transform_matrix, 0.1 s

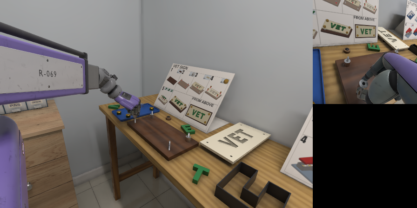R 549 382 71, 28 24 -93, 65 -76 0, 0, tips 15 36 122, 15 64 122, 7 33 70, -8 29 64, -17 31 57. Base. Camera 186 -230 391, 59 73 -36, 78 -62 2
matrix: 0.708 0.648 0.279 0.549 0.604 -0.761 0.236 0.382 0.366 0.001 -0.931 0.071; gripper: 0.000; thumb: 0.015 0.036 0.122; index: 0.015 0.064 0.122; middle: 0.007 0.033 0.070; ring: -0.008 0.029 0.064; little: -0.017 0.031 0.057
base: 0.000 0.000 0.000

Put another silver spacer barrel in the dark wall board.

matrix: 0.708 0.648 0.279 0.548 0.604 -0.761 0.236 0.382 0.366 0.001 -0.931 0.055; thumb: 0.016 0.051 0.116; index: 0.017 0.049 0.119; ring: -0.008 0.030 0.063; little: -0.016 0.031 0.058
